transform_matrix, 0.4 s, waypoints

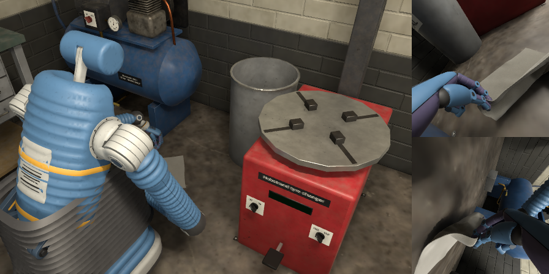R 599 120 104, 84 -25 -49, 32 95 6, 0, tips 7 41 143, 23 39 142, 6 50 147, -9 36 57. L 786 276 110, -11 -8 -99, -64 76 1, 0, tips 15 -37 143, 26 -46 144, 7 -43 143, -9 -36 57. Camera -512 -953 1584, 66 43 -62, 54 -84 -1
right matrix: -0.446 0.321 0.836 0.599 0.208 0.945 -0.252 0.120 -0.870 0.062 -0.488 0.104; gripper: 0.000; thumb: 0.007 0.041 0.143; index: 0.023 0.039 0.142; middle: 0.006 0.050 0.147; ring: -0.009 0.036 0.057
left matrix: -0.756 -0.645 -0.115 0.786 -0.640 0.764 -0.080 0.276 0.139 0.013 -0.990 0.110; gripper: 0.000; thumb: 0.015 -0.037 0.143; index: 0.026 -0.046 0.144; middle: 0.007 -0.043 0.143; ring: -0.009 -0.036 0.057

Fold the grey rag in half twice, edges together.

right matrix: -0.501 0.448 0.741 0.614 0.423 0.873 -0.242 0.089 -0.755 0.192 -0.627 0.095; gripper: 0.001; thumb: 0.018 0.080 0.132; index: 0.017 0.023 0.132; middle: 0.004 0.022 0.129; ring: -0.009 0.035 0.058
left matrix: -0.747 -0.641 -0.175 0.805 -0.651 0.759 -0.003 0.242 0.135 0.112 -0.984 0.105; thumb: 0.019 -0.080 0.131; index: 0.016 -0.023 0.131; middle: 0.004 -0.023 0.129
